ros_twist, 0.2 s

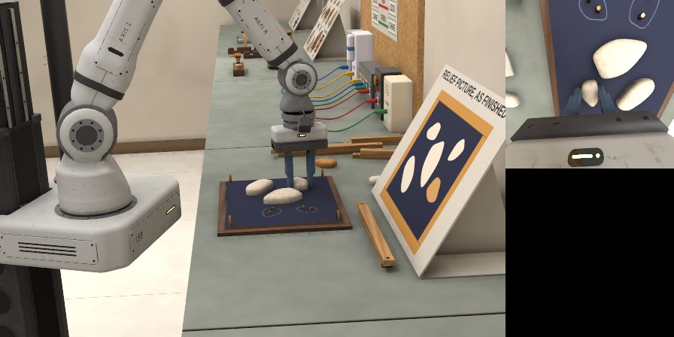R 439 193 28, 0 0 -100, -89 -45 0, 31. Camera 816 -1291 533, -29 91 -30, 95 29 -5

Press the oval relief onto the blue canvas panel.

twist: {linear: {x: 0.000, y: 0.000, z: 0.000}, angular: {x: 0.00, y: 0.00, z: 0.00}}
gripper: {position: 0.029}
